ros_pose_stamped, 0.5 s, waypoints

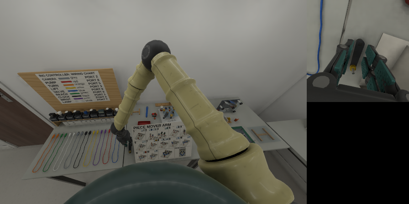R 492 159 50, 0 -12 -99, 4 -99 12, 29. Base. Head -5 45. Camera 131 -7 852, 70 -6 -71, -9 -100 0
pose: {position: {x: 0.4921, y: 0.1592, z: 0.0503}, orientation: {x: 0.998, y: 0.018, z: 0.001, w: 0.061}}
gripper: {position: 0.0288}
base: {forward: 0.0000, left: 0.0000, turn_left: 0.000}
head: {pan: -0.089, tilt: 0.785}

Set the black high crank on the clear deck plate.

pose: {position: {x: 0.4920, y: 0.1542, z: 0.0215}, orientation: {x: 0.998, y: 0.023, z: 0.001, w: 0.061}}
